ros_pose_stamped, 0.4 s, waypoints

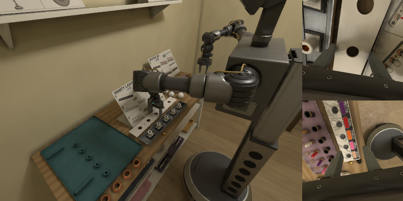R 374 -421 181, 0 0 -100, -100 4 0, 45. L 525 127 40, 0 0 -100, 100 -6 0, 75. Base. Camera 65 755 722, 50 -63 -59, -81 -58 -7
right_pose: {position: {x: 0.3736, y: -0.4212, z: 0.1809}, orientation: {x: -0.693, y: 0.721, z: -0.001, w: 0.002}}
right_gripper: {position: 0.0450}
left_pose: {position: {x: 0.5252, y: 0.1274, z: 0.0404}, orientation: {x: 0.729, y: 0.684, z: 0.002, w: 0.000}}
left_gripper: {position: 0.0746}
base: {forward: 0.0000, left: 0.0000, turn_left: 0.000}

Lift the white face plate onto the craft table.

right_pose: {position: {x: 0.3728, y: -0.4211, z: 0.1817}, orientation: {x: -0.692, y: 0.722, z: 0.000, w: 0.001}}
left_pose: {position: {x: 0.5252, y: 0.1274, z: 0.0304}, orientation: {x: 0.730, y: 0.684, z: 0.002, w: 0.001}}
left_gripper: {position: 0.0688}
base: {forward: 0.0008, left: 0.0000, turn_left: 0.000}
